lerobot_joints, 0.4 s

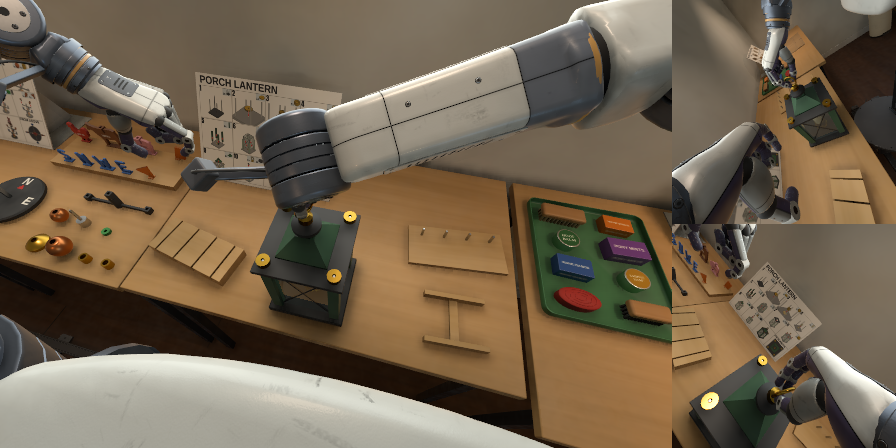R joints 109 0 -100 115 66 -76 102, 391 142 1076, 0 1 -100, 94 34 0, 6, tips 13 37 123, 23 59 124, 6 58 124, -10 40 60, -22 40 54. L joints 78 87 -69 103 123 -80 -60, 425 394 1104, 0 0 -100, -25 97 0, 37, tips 15 -11 113, 15 -82 113, 6 -43 74, -10 -40 66, -22 -39 60. Torso joints 750. Base. Head 14 55. Camera 119 17 1450, 56 14 -82, 24 -97 0
{"right_j1.pos": 109.4, "right_j2.pos": -0.2, "right_j3.pos": -100.3, "right_j4.pos": 114.6, "right_j5.pos": 65.8, "right_j6.pos": -76.4, "right_j7.pos": 101.8, "right_grip.pos": 7, "right_thumb_x.pos": 13.4, "right_thumb_y.pos": 37.3, "right_thumb_z.pos": 122.7, "right_index_x.pos": 23.0, "right_index_y.pos": 59.2, "right_index_z.pos": 124.3, "right_middle_x.pos": 6.3, "right_middle_y.pos": 57.8, "right_middle_z.pos": 123.8, "right_ring_x.pos": -10.0, "right_ring_y.pos": 40.5, "right_ring_z.pos": 59.9, "right_little_x.pos": -21.6, "right_little_y.pos": 40.3, "right_little_z.pos": 54.2, "left_j1.pos": 77.8, "left_j2.pos": 87.3, "left_j3.pos": -69.0, "left_j4.pos": 102.9, "left_j5.pos": 123.4, "left_j6.pos": -80.0, "left_j7.pos": -60.5, "left_grip.pos": 38, "left_thumb_x.pos": 15.3, "left_thumb_y.pos": -11.2, "left_thumb_z.pos": 112.5, "left_index_x.pos": 15.1, "left_index_y.pos": -82.0, "left_index_z.pos": 113.0, "left_middle_x.pos": 6.4, "left_middle_y.pos": -43.5, "left_middle_z.pos": 73.7, "left_ring_x.pos": -9.6, "left_ring_y.pos": -40.4, "left_ring_z.pos": 66.1, "left_little_x.pos": -21.6, "left_little_y.pos": -39.2, "left_little_z.pos": 59.6, "t1.pos": 749.7, "forward.pos": 0.0, "left.pos": 0.0, "turn_left.pos": 0.0, "pan.pos": 13.7, "tilt.pos": 55.1}

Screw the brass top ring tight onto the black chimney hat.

{"right_j1.pos": 105.1, "right_j2.pos": -13.6, "right_j3.pos": -96.6, "right_j4.pos": 98.0, "right_j5.pos": 79.2, "right_j6.pos": -105.6, "right_j7.pos": 138.1, "right_grip.pos": 13, "right_thumb_x.pos": 15.1, "right_thumb_y.pos": 33.3, "right_thumb_z.pos": 123.8, "right_index_x.pos": 24.0, "right_index_y.pos": 61.2, "right_index_z.pos": 125.3, "right_middle_x.pos": 6.3, "right_middle_y.pos": 61.3, "right_middle_z.pos": 124.6, "right_ring_x.pos": -10.0, "right_ring_y.pos": 41.5, "right_ring_z.pos": 60.9, "right_little_x.pos": -21.6, "right_little_y.pos": 40.3, "right_little_z.pos": 55.2, "left_j1.pos": 77.9, "left_j2.pos": 87.3, "left_j3.pos": -69.0, "left_j4.pos": 102.9, "left_j5.pos": 123.3, "left_j6.pos": -80.0, "left_j7.pos": -60.4, "left_grip.pos": 38, "left_thumb_x.pos": 15.6, "left_thumb_y.pos": -11.3, "left_thumb_z.pos": 112.4, "left_index_x.pos": 15.1, "left_index_y.pos": -82.1, "left_index_z.pos": 113.0, "left_middle_x.pos": 6.4, "left_middle_y.pos": -43.4, "left_middle_z.pos": 73.1, "left_ring_x.pos": -9.6, "left_ring_y.pos": -40.4, "left_ring_z.pos": 65.8, "left_little_x.pos": -21.4, "left_little_y.pos": -39.3, "left_little_z.pos": 59.2, "t1.pos": 749.4, "forward.pos": 0.0, "left.pos": 0.1, "turn_left.pos": 0.0, "pan.pos": 13.8, "tilt.pos": 55.0}
